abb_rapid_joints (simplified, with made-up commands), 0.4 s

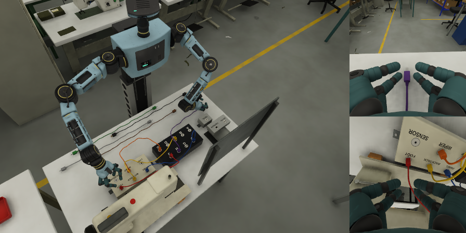R joints 80 81 -99 78 108 -44 -122, 529 -518 174, 47 15 -87, -33 94 -1, 20, tips 19 -19 109, 19 18 108, -19 21 131, -19 -21 131. L joints 67 21 -123 88 -125 110 83, 369 277 50, 4 87 -50, 100 -4 0, 24, tips 19 20 109, 19 -20 109, -19 -20 131, -19 20 131. Torso joints 793. Base. Camera 954 -541 1306, -41 38 -83, 61 79 6
T_ROB_R: MoveAbsJ [79.8,81.2,-98.8,77.7,107.8,-44.2,-121.9], v10, fine, tool0;
T_ROB_R: g_MoveTo 20.2;
T_ROB_R: Set_thumb [18.6,-18.9,108.8];
T_ROB_R: Set_index [18.6,17.6,107.7];
T_ROB_R: Set_middle [-18.6,21.3,131.1];
T_ROB_R: Set_ring [-18.6,-21.1,130.6];
T_ROB_L: MoveAbsJ [67.0,20.5,-123.3,87.8,-124.7,110.2,82.6], v10, fine, tool0;
T_ROB_L: g_MoveTo 23.8;
T_ROB_L: Set_thumb [18.6,20.0,109.2];
T_ROB_L: Set_index [18.6,-20.1,109.3];
T_ROB_L: Set_middle [-18.6,-19.7,130.8];
T_ROB_L: Set_ring [-18.6,20.0,131.0];
Set_torso [792.7];
Set_base [0.0,0.0,0.0];

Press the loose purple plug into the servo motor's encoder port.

T_ROB_R: g_MoveTo 20.7;
T_ROB_R: Set_thumb [18.6,-18.8,108.8];
T_ROB_R: Set_index [18.6,17.5,108.5];
T_ROB_R: Set_middle [-18.6,20.6,130.6];
T_ROB_R: Set_ring [-18.6,-21.0,130.6];
T_ROB_L: MoveAbsJ [65.7,20.0,-123.4,85.5,-125.0,109.1,82.8], v30, fine, tool0;
T_ROB_L: g_MoveTo 23.4;
T_ROB_L: Set_index [18.6,-19.7,109.3];
T_ROB_L: Set_ring [-18.6,20.3,131.1];
Set_base [-0.1,0.0,0.0];
